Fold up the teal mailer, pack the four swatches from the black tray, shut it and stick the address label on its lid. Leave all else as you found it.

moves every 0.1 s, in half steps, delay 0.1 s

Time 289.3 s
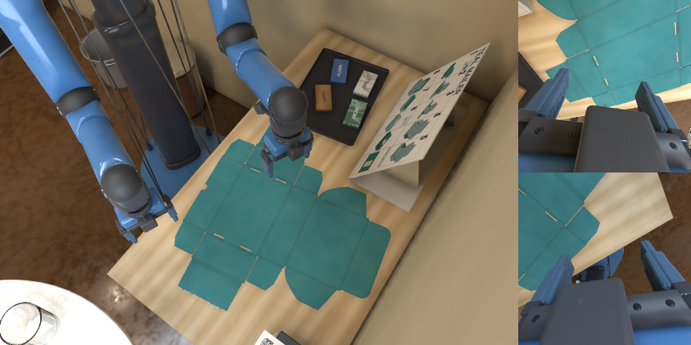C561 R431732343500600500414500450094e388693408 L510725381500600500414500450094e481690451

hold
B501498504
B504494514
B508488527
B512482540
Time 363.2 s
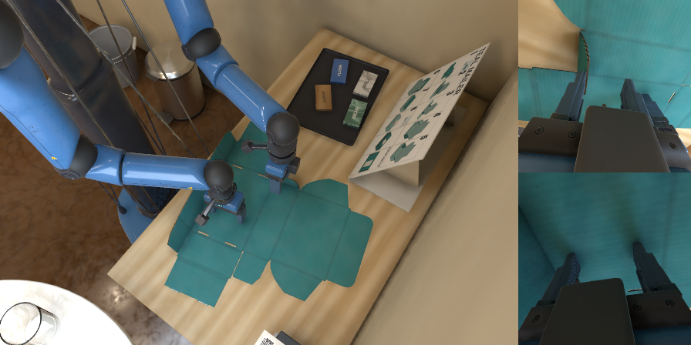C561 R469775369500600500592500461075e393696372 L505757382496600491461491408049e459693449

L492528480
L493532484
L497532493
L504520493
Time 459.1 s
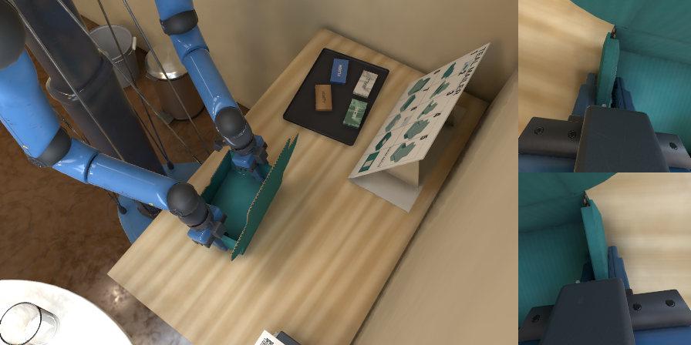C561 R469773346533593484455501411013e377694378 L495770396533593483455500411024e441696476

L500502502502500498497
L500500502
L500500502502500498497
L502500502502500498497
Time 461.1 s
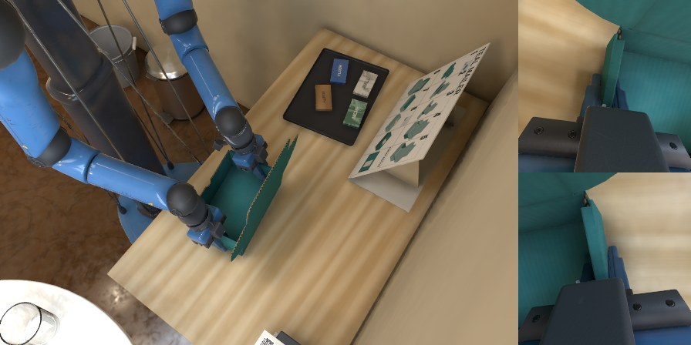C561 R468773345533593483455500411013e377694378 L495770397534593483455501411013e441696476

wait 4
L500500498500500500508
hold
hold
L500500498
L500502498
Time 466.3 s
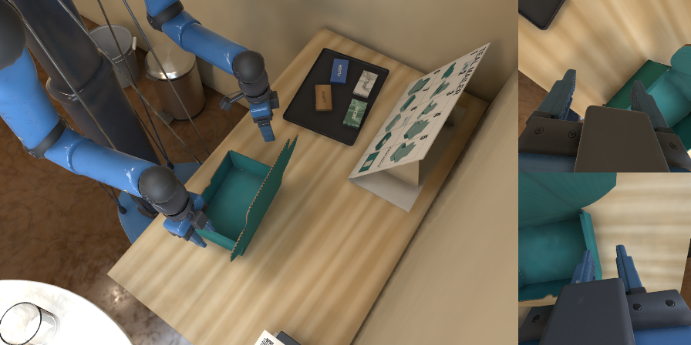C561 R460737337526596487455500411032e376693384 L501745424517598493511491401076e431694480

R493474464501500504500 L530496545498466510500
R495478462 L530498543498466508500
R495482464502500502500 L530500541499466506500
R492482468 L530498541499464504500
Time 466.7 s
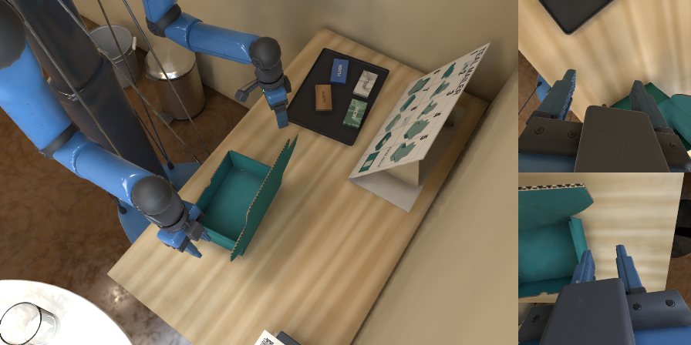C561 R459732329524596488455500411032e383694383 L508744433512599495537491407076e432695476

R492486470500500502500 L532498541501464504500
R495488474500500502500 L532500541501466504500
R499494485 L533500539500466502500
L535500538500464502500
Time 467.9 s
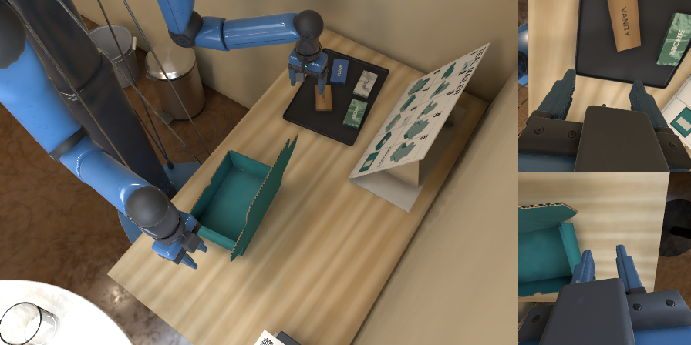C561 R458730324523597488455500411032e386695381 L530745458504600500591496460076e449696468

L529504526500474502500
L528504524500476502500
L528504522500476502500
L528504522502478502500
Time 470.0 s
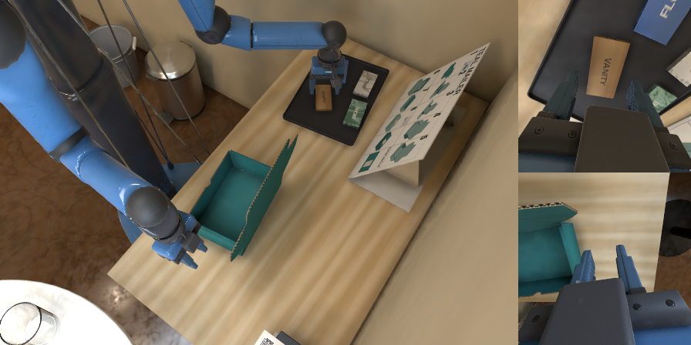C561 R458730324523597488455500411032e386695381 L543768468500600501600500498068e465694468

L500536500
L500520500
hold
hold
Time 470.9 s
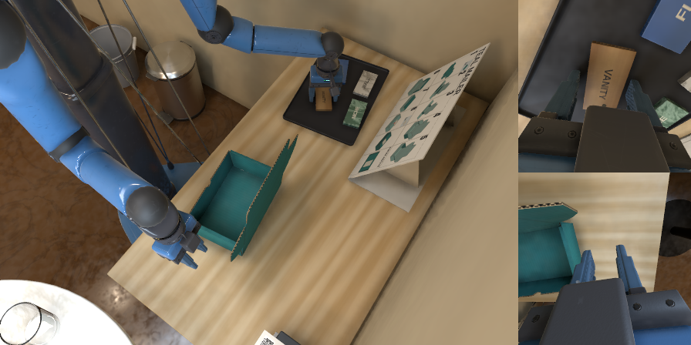C561 R458730324523597488455500411032e386695381 L543774468500600501600500498063e466694468

L500498500500500500495
L500500500500500500495
L500500500500500500495
L500500500500500500495
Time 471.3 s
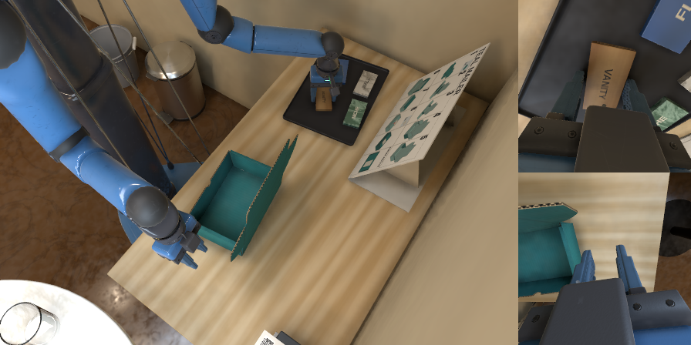C561 R458730324523597488455500411032e386695381 L543774468500600501600500498053e466694468

L500500500500500500495
L500500500500500500495
hold
L500500500500500500495
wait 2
L500478500
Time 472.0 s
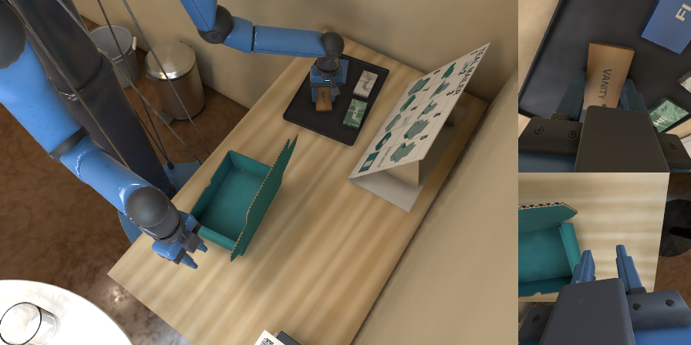C561 R458730324523597488455500411032e386695381 L543773468500600501600500498049e466694468

L500458500
L498454502500504500500
L496458499500508502500
L493462493500512502500
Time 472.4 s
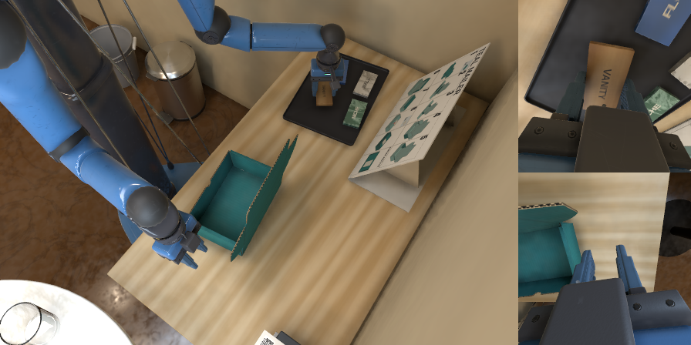C561 R458730324523597488455500411032e386695381 L543764468500600501600500494049e463694468

L489466485500518500500
L480468478500522500500
L471468470500524500500
L465470460500526500500
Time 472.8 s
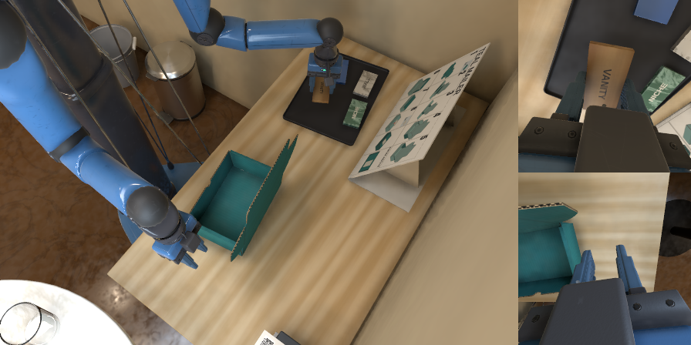C561 R458730324523597488455500411032e386695381 L539757463501600501598499479049e458695468

L459472453500526502500
L454474446500526502500
L455478442500528500500
L455482442500530500500
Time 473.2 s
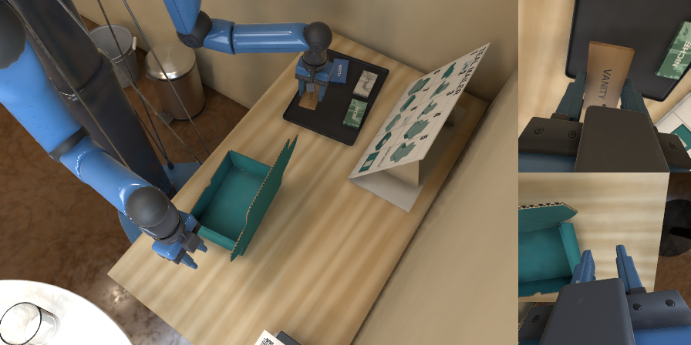C561 R458730324523597488455500411032e386695381 L529752452501600501591500459049e450696467

L454486444500530502500
L459488449500532502500
L464492454498532502500
L468492457498532502500
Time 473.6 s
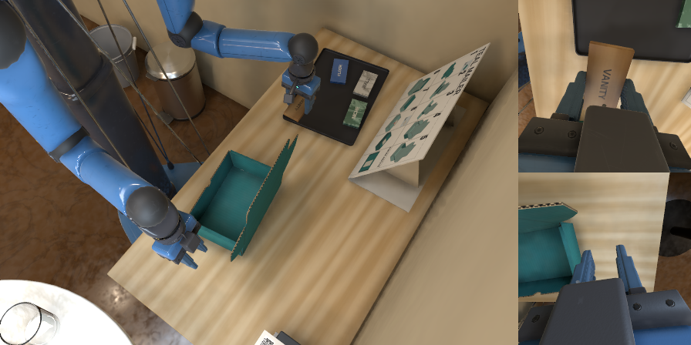C561 R458730324523597488455500411032e386695381 L520749440500600501579500438049e445696468

L465494460500534500500
L466494465500534500500
L468494467500534502500
L470494467500534502500
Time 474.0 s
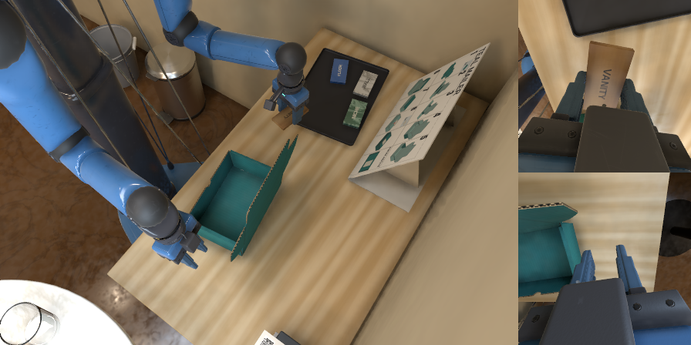C561 R458730324523597488455500411032e386695381 L513748432500600501560501420049e443696470

L470496467500536500500
L468496465500536500500
L469494463500534502500
L469496461498534502500
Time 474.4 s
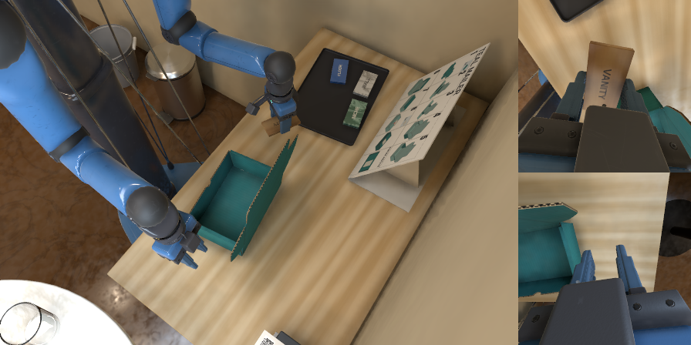C561 R458730324523597488455500411032e386695381 L506747424500600501536501407049e442696471

L469498461498536500500
L468498459500536500500
L464498456500534502500
L463500452500534502500
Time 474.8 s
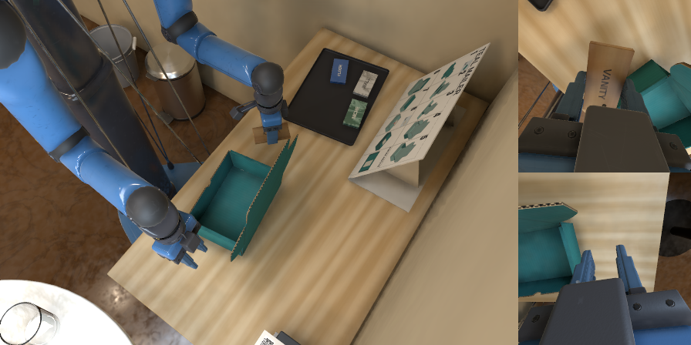C561 R458730324523597488455500411032e386695381 L498746415500600501510501400049e442696471

L462502445500534500500
L461502433500530500500
L456504424500528502500
L456506416498528502500
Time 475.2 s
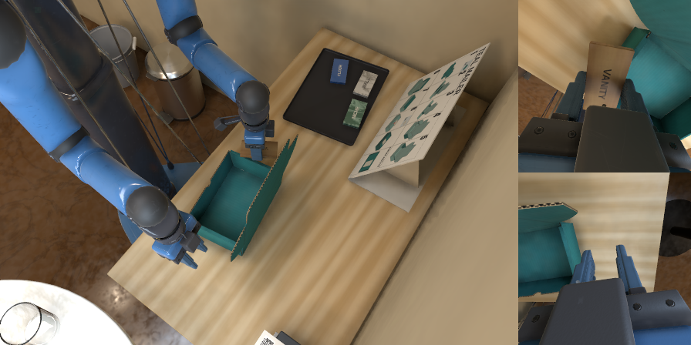C561 R458730324523597488455500411032e386695381 L489747400501600502485502401049e446696466

L459510412498528502500
L461512412500526502500
L464514415500524500500
L468518424498524500500
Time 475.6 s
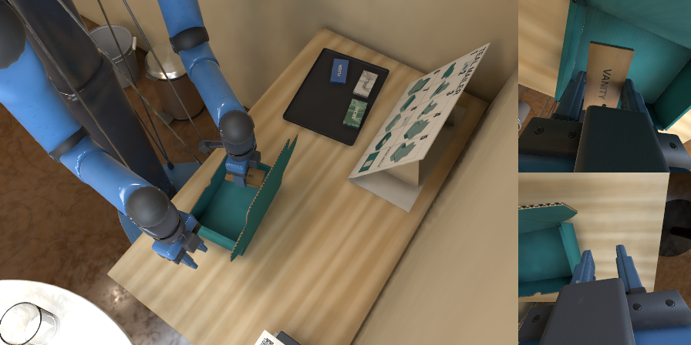C561 R458730324523597488455500411032e386695381 L481750381501600502466502406049e450695454

L472520435498522502500
L478528447500514502500
L482540456500506500500
L485550462
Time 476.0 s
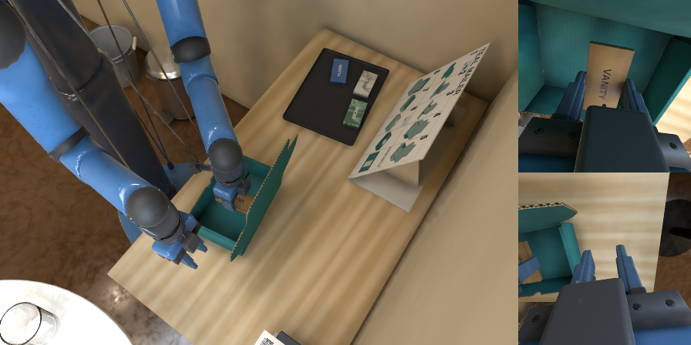C561 R458730324523597488455500411032e386695381 L475757369500600502455502411049e452693444

L488556469
L493554482
L499548494
L502538498
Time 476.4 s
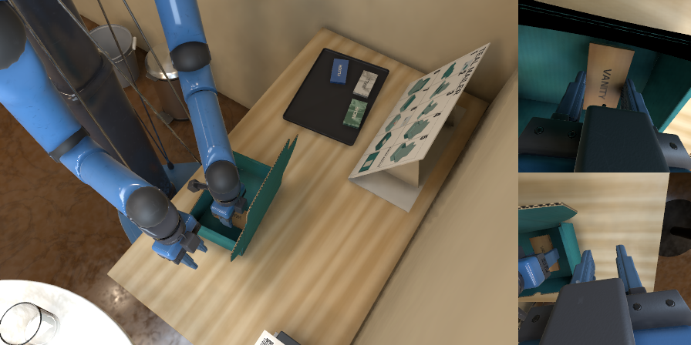C561 R458730324523597488455500411032e386695381 L474769364500600501455501411049e453691438

L502528500
L502518502
L502512500
L500510500
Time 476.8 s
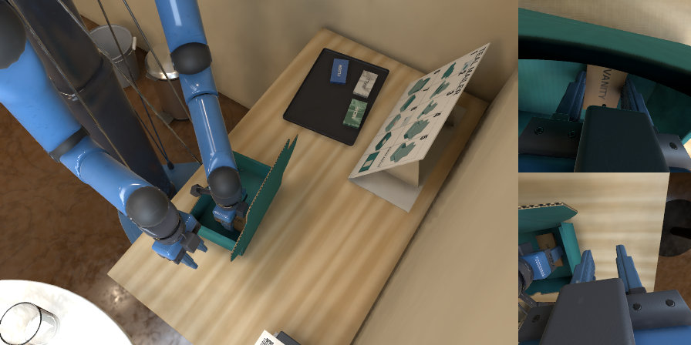C561 R458730324523597488455500411032e386695381 L474774364500600501455501411049e453690437

L500508500
hold
hold
hold
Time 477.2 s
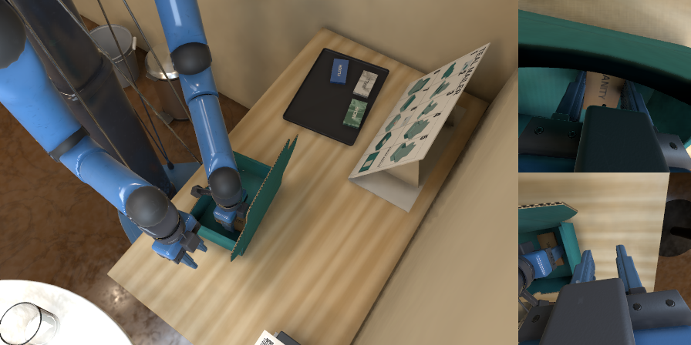C561 R458730324523597488455500411032e386695381 L474774364500600500455501411049e453690436

L500500500500500500500
hold
hold
L500500500
L500500500500500500517
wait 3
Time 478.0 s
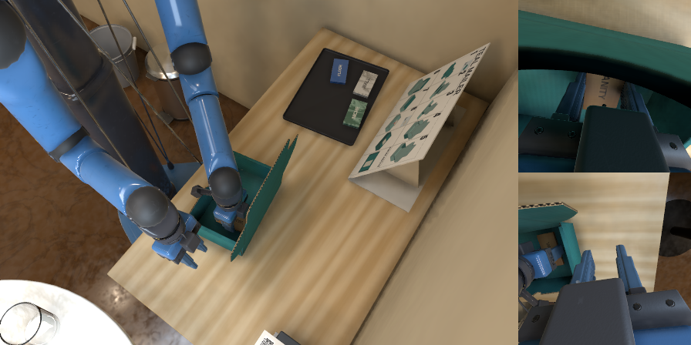C561 R458730324523597488455500411032e386695381 L474774364500600500455500411049e453690437

hold
hold
hold
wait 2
L500488502
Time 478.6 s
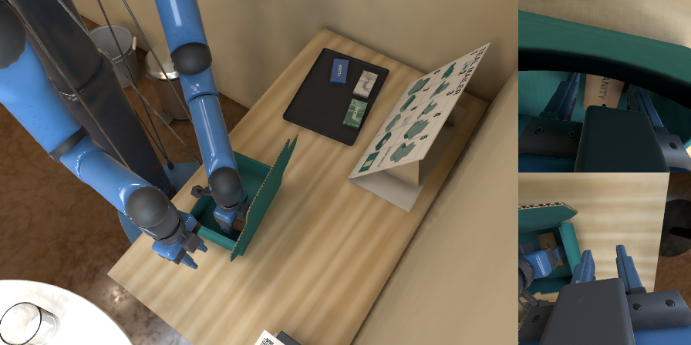C561 R458730324523597488455500411032e386695381 L474774364500600500455500411066e453690437

L499474504
L499462504
L500456502502500500500
L501452506
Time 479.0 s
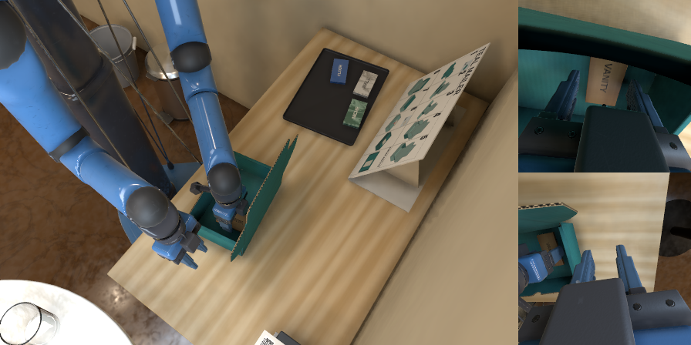C561 R458730324523597488455500411032e386695381 L474768364500600500455500411066e453691439

L503448513500498500500
L507448524500496500500
L511450535500494500500
L514462540500492500500
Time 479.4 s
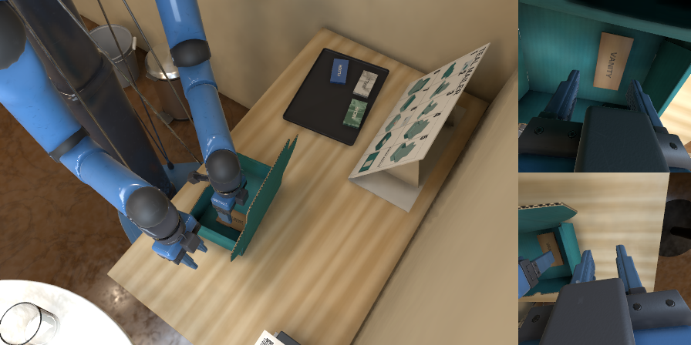C561 R458730324523597488455500411032e386695381 L475756368500600500457500410066e452693446

L516476542502488500500
L521484549502482500500
L525488558500480500500
L529490567500480500500
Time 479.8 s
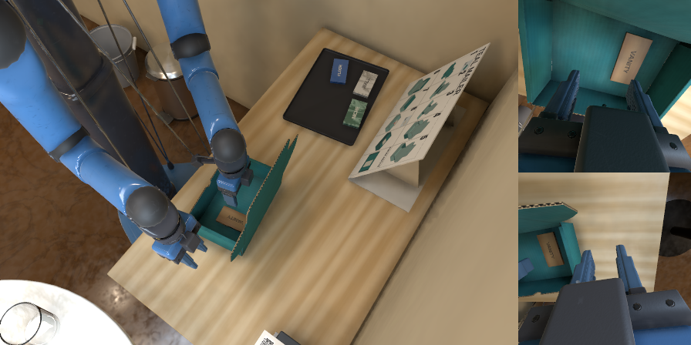C561 R458730324523597488455500411032e386695381 L479751378500600500467500406066e450695454

L532490574500480500500
L537490581502480498500
L540490584502478498500
L541492582500476500500
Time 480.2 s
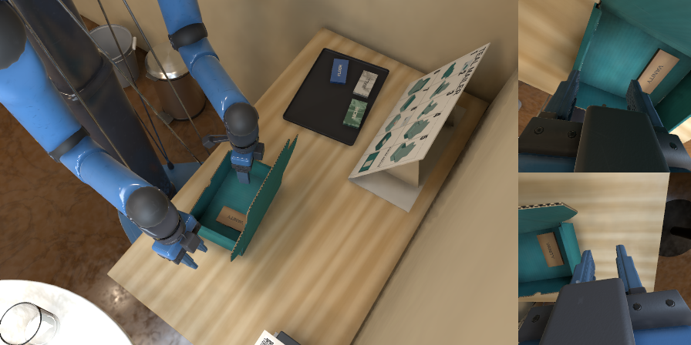C561 R458730324523597488455500411032e386695381 L487749395500600501482501402066e447696465

L541494580500476500500
L542496576502476498500
L543498568502474498500
L543500562500470500500
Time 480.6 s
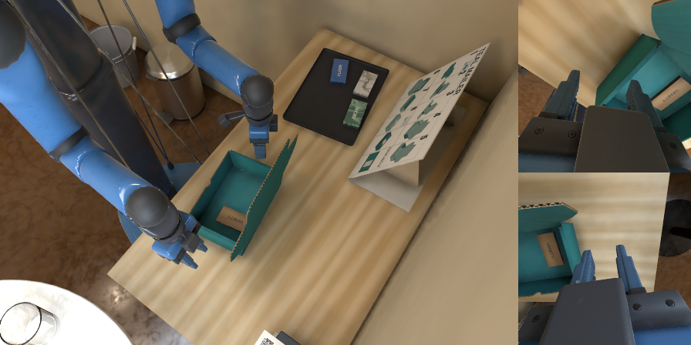C561 R458730324523597488455500411032e386695381 L496747412500600500501500400066e442696471

L543498558500468498500
L541500557502468498500
L542502555502468500500
L542502553500468500500
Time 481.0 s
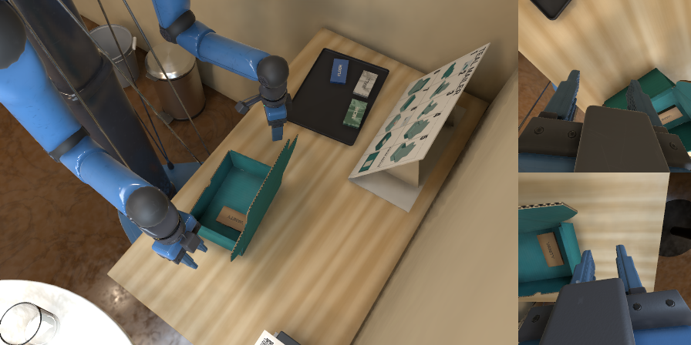C561 R458730324523597488455500411032e386695381 L505747425500600500525500403066e441696471

L545502552500468498500
L545504552502468498500
L543504552502468498500
L543504552500468498500
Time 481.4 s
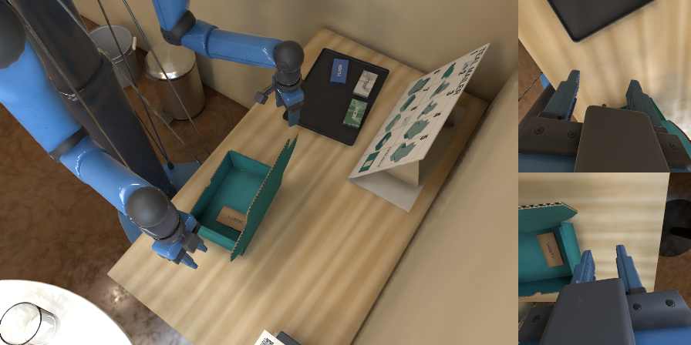C561 R458730324523597488455500411032e386695381 L515748437500600500548500412066e443696469

L542504553500468500500
L544504556500468500500
L545502558502468498500
L545504560502470498500
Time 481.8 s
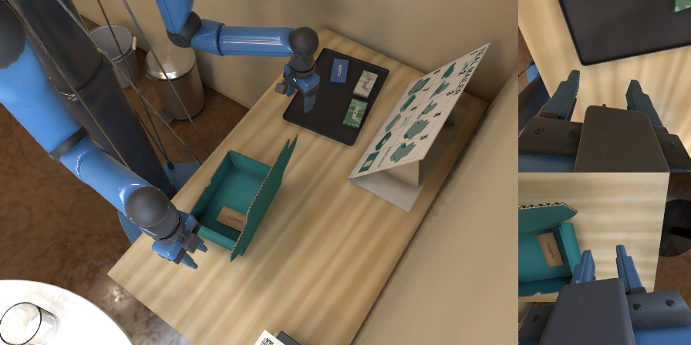C561 R458730324523597488455500411032e386695381 L524749449500600500568500427066e448696468

L548504563500472498500
L553506570500474500500
L556508577500476500500
L559510579502478498500
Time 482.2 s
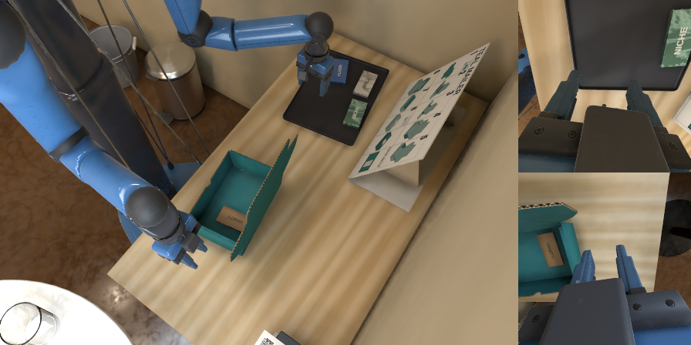C561 R458730324523597488455500411032e386695381 L536750464500600500582500443066e457695468

L559512579502478498500
L556514577500478500500
L553518570500480500500
L547522561502480498500
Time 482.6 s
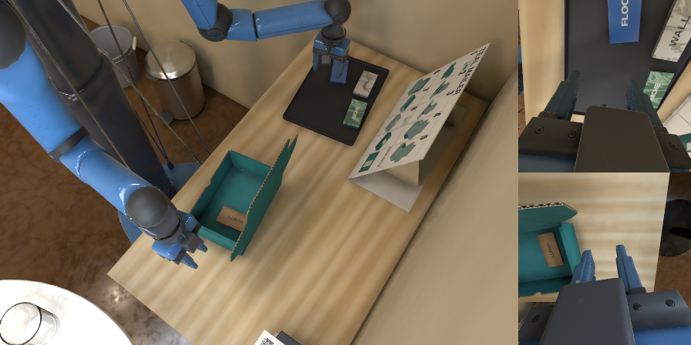C561 R458730324523597488455500411032e386695381 L548754482500600500591500458066e471692472

L540522555502480498500
L532522545500482500500
L526522534500484500500
L516524520500484498500
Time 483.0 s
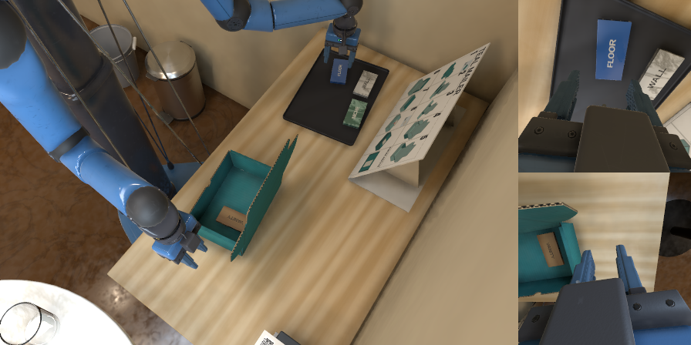C561 R458730324523597488455500411032e386695381 L557759493500600500596500471066e480689476

L510524510500488498500
R498500500 L504530503502492498500
L502536500
L500540500500500500500
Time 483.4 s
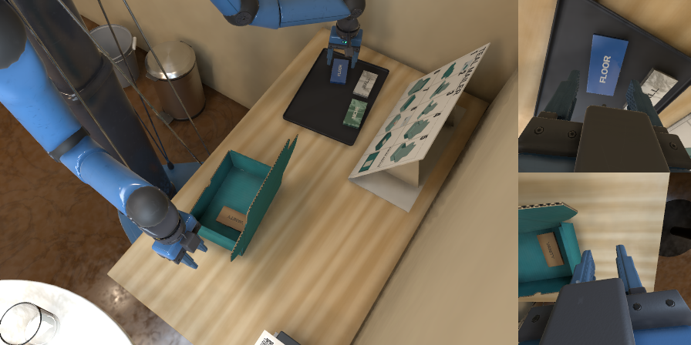C561 R458730324523597488455500411032e386695381 L558766495500600501598500479066e483687477

L500538502
L500528502
L500516502
L500508500
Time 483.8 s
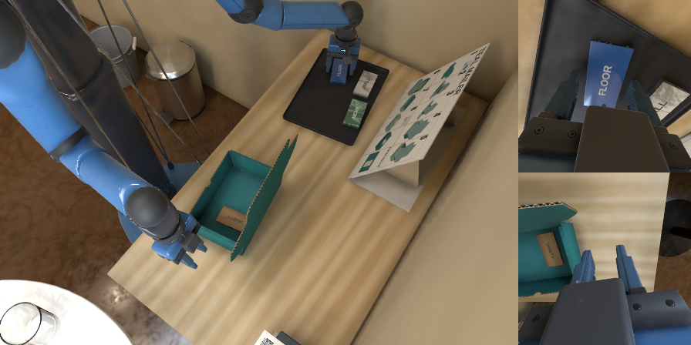C561 R458730324523597488455500411032e386695381 L559773495500600501598500479066e486686478

hold
hold
L498500500500500500495
L498502500
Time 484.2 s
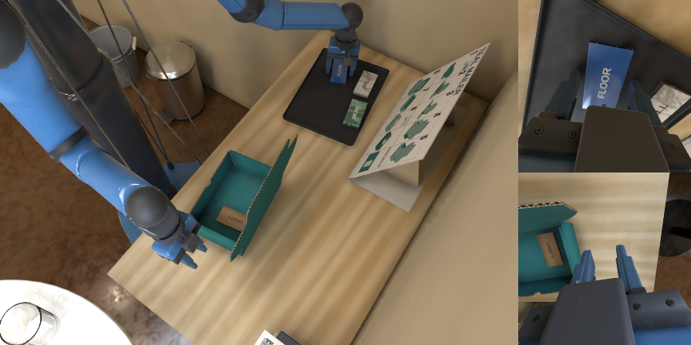C561 R458730324523597488455500411032e386695381 L559774495500600501598500479066e486686478

hold
L500500500500500500505
L500498500500500500505
L500498500500500500505
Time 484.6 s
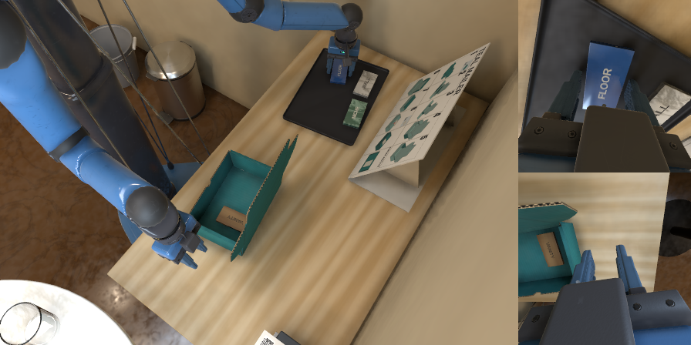C561 R458730324523597488455500411032e386695381 L559774495500600501598500479056e486686478

L500500500500500500505
L500500500500500500505
L500500500500500500505
L500500500500500500505
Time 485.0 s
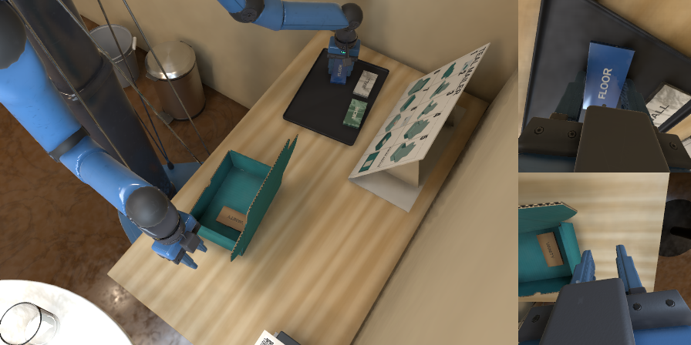C561 R458730324523597488455500411032e386695381 L559774495500600501598500479050e486686478

L500500500500500500505
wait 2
L500480500
L500460500
L498454500500502500500
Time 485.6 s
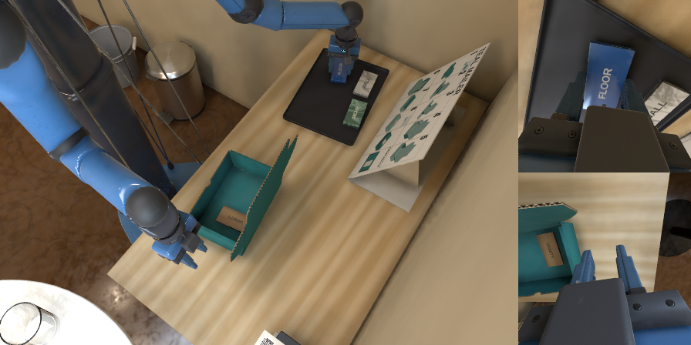C561 R458730324523597488455500411032e386695381 L559770495500600501598500479049e484687478

L496458497500506500500
L492464490500512500500
L487466483500516500500
L477468471500520500500
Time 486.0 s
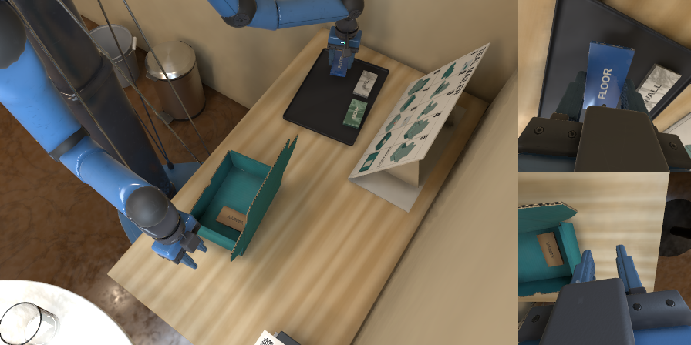C561 R458730324523597488455500411032e386695381 L557761493501600501596500471049e479689476

L468470459500522500500
L459472449500524502500
L453472439500524502500
L445474430500524500500
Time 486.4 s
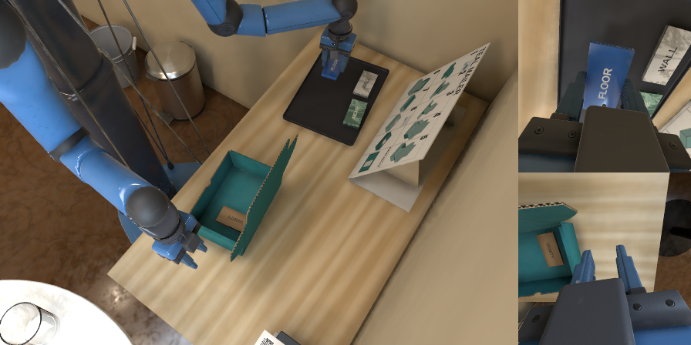C561 R458730324523597488455500411032e386695381 L548755482500600501589500455049e469693472

L440476423500526500500
L441478421500528502500
L440482423500528502500
L441488427498530502500
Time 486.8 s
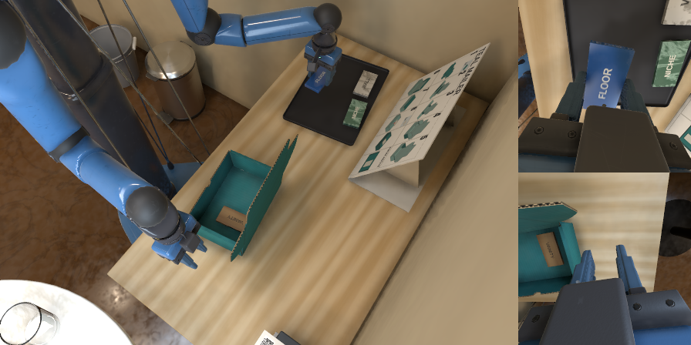C561 R458730324523597488455500411032e386695381 L535750465500600501578501437049e455696468

L445492430498532502500
L448494434500532500500
L450494435500532500500
L448492432500532502500
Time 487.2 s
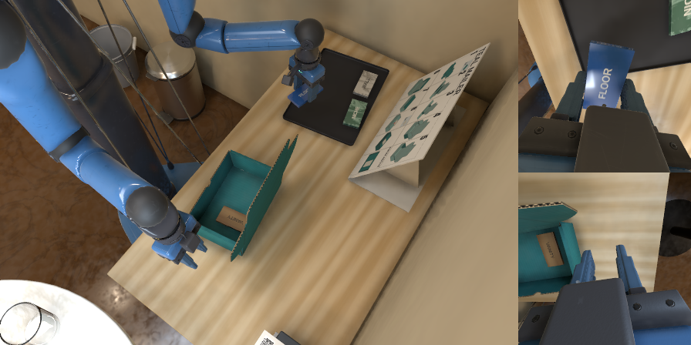C561 R458730324523597488455500411032e386695381 L523748450501600501560501420049e446696468

L447492430500532502500
L447494430498534502500
L446494432498534502500
L448496432498534500500
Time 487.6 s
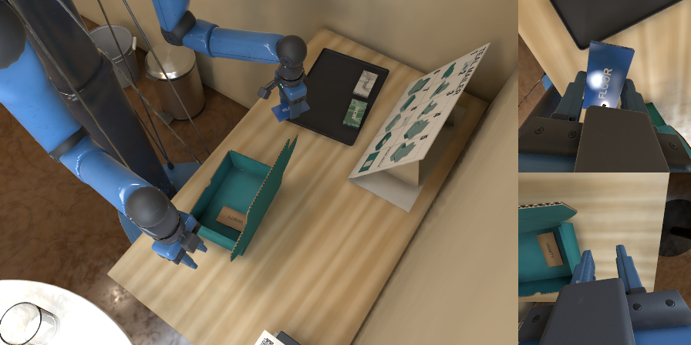C561 R458730324523597488455500411032e386695381 L511747435500600501538501407049e441696471

L450498433500534500500
L452500435500534502500
L454500436498534502500
L458500434498532502500
